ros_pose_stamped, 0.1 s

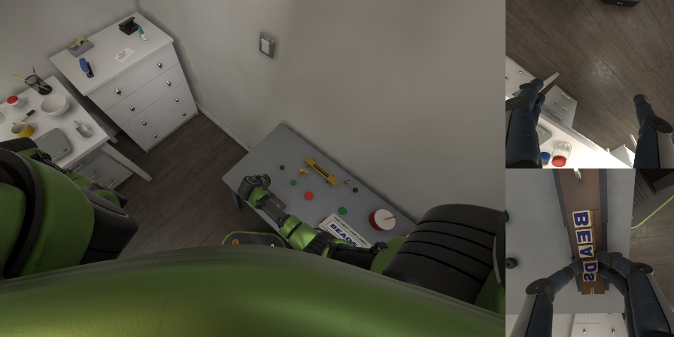R 380 -14 72, 4 -3 -100, -77 64 -5, 16, tips 0 -17 145, 12 17 146, -12 15 147. L 251 741 262, 0 0 -100, -100 0 0, 126, tips 0 75 145, 12 -74 147, -12 -74 147. Base. Camera 91 8 1029, 39 3 -92, 8 -100 0
right_pose: {position: {x: 0.3802, y: -0.0144, z: 0.0721}, orientation: {x: -0.424, y: 0.905, z: -0.022, w: 0.010}}
right_gripper: {position: 0.0157}
right_thumb: {thumb_x: 0.0000, thumb_y: -0.0171, thumb_z: 0.1451}
right_index: {index_x: 0.0115, index_y: 0.0167, index_z: 0.1463}
right_middle: {middle_x: -0.0115, middle_y: 0.0148, middle_z: 0.1469}
left_pose: {position: {x: 0.2509, y: 0.7414, z: 0.2621}, orientation: {x: 0.707, y: -0.707, z: 0.000, w: 0.001}}
left_gripper: {position: 0.1261}
left_thumb: {thumb_x: 0.0000, thumb_y: 0.0752, thumb_z: 0.1454}
left_index: {index_x: 0.0115, index_y: -0.0741, index_z: 0.1465}
left_middle: {middle_x: -0.0115, middle_y: -0.0741, middle_z: 0.1465}
base: {forward: 0.0000, left: 0.0000, turn_left: 0.000}

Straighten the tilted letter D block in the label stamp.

right_pose: {position: {x: 0.3799, y: -0.0144, z: 0.0726}, orientation: {x: -0.424, y: 0.906, z: -0.009, w: 0.003}}
right_gripper: {position: 0.0011}
right_thumb: {thumb_x: 0.0000, thumb_y: -0.0117, thumb_z: 0.1432}
right_index: {index_x: 0.0115, index_y: 0.0132, index_z: 0.1449}
right_middle: {middle_x: -0.0115, middle_y: 0.0092, middle_z: 0.1452}
left_pose: {position: {x: 0.2508, y: 0.7414, z: 0.2621}, orientation: {x: 0.707, y: -0.707, z: 0.000, w: 0.001}}
